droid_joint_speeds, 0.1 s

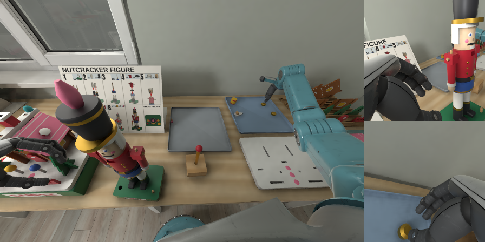R joints 52 45 -2 56 15 -73 30, 563 -651 50, 0 0 -100, 60 -80 0, 27, tips 15 26 124, 24 67 125, 7 68 125. L joints -19 74 33 127 130 -59 -12, 337 239 201, -25 -62 -74, -75 61 -26, 36, tips 15 -22 124, 24 -72 125, 6 -72 126. Torso joints 280. Base. Head -16 48. Camera 155 -22 483, 64 -18 -74, -28 -96 0

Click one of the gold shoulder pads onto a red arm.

[-0.26, -0.02, 0.11, 0.15, 0.08, 0.04, 0.09, 0.72, 0.000, 0.000, 0.000, 0.000, 0.000, 0.000, 0.000, 0.000, 0.000, 0.00, 0.00, 0.00, 0.00, 0.00, 0.00, 0.00, 0.63, 0.000, 0.000, 0.000, 0.000, 0.000, 0.000, 0.000, 0.000, 0.000, 0.000, 0.000, 0.000, 0.00, 0.00, 0.00]
